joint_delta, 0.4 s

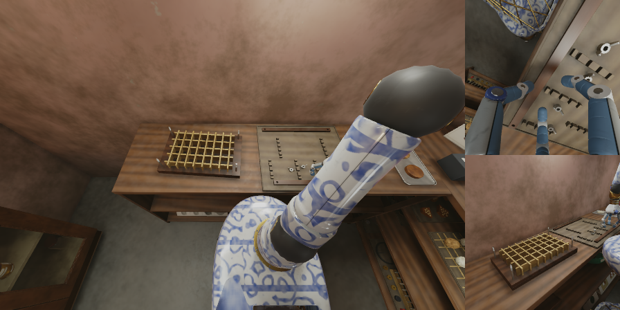R joints 32 23 -14 127 10 31 -54, 317 -250 64, 0 0 -100, 100 0 0, 58, tips 0 -24 147, 37 22 147, -37 21 147. Torso joints 497. Base. Head 0 57. Camera 10 151 728, 54 0 -84, 0 -100 0

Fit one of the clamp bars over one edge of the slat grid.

R507526512505513469492501t500500500i501500500m499501500 E500500
